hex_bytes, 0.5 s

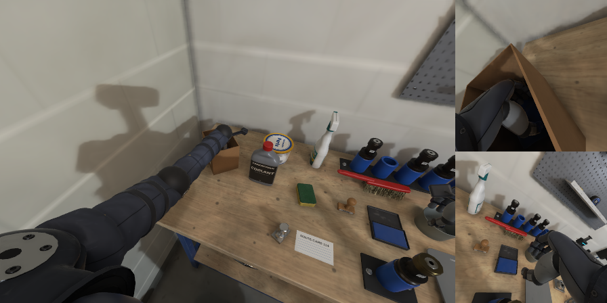R 523 432 217, 11 99 13, 64 -17 75, 35, tips 15 22 124, 21 72 125, 4 72 125, -13 73 122, -27 74 109. L -33 654 653, 3 100 -8, 34 -9 -94, 60, tips 16 -10 124, 21 -86 124, 4 -85 124, -12 -79 122, -28 -81 109. Camera 694, 0 70 72, 100 0 0

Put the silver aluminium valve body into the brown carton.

7FF800800800800800A198008008008008008008008008008008008008008008008048594228008008008547FC7D17FD80085480D80082A80C7FF8147FC806807801
